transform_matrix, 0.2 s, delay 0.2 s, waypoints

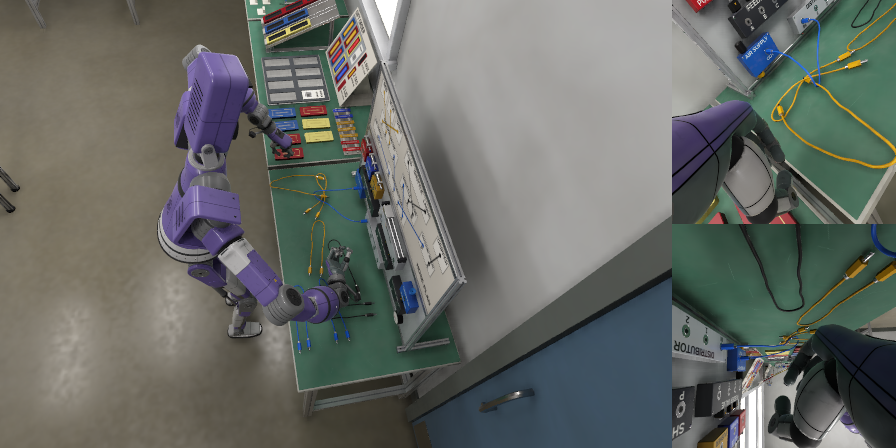R 456 -151 146, 52 76 39, -32 60 -73, 6, tips 18 32 106, 18 62 107, 6 44 74, -10 41 66. L 279 360 76, -1 -4 -100, -90 43 -1, 4, tips 18 -33 106, 18 -61 108, 6 -43 74, -10 -40 66. Base. Camera 153 -886 1576, 17 50 -85, 98 -19 8
right matrix: 0.790 -0.319 0.523 0.456 -0.258 0.601 0.756 -0.151 -0.556 -0.733 0.393 0.146; gripper: 0.006; thumb: 0.018 0.032 0.106; index: 0.018 0.062 0.107; middle: 0.006 0.044 0.074; ring: -0.010 0.041 0.066
left matrix: -0.429 -0.903 -0.015 0.279 -0.902 0.429 -0.044 0.360 0.046 -0.006 -0.999 0.076; gripper: 0.004; thumb: 0.018 -0.033 0.106; index: 0.018 -0.061 0.108; middle: 0.006 -0.043 0.074; ring: -0.010 -0.040 0.066
base: 0.000 0.000 0.000

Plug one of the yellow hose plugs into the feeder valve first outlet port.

right matrix: 0.795 -0.317 0.517 0.457 -0.256 0.597 0.760 -0.151 -0.550 -0.737 0.393 0.146; gripper: 0.007; thumb: 0.017 0.031 0.107; index: 0.018 0.063 0.108; middle: 0.006 0.044 0.075
left matrix: -0.184 -0.983 -0.006 0.306 -0.981 0.184 -0.058 0.347 0.059 -0.005 -0.998 0.080; gripper: 0.008; thumb: 0.018 -0.031 0.106; index: 0.018 -0.063 0.108; middle: 0.006 -0.044 0.074; ring: -0.010 -0.040 0.067
base: 0.000 0.000 0.001
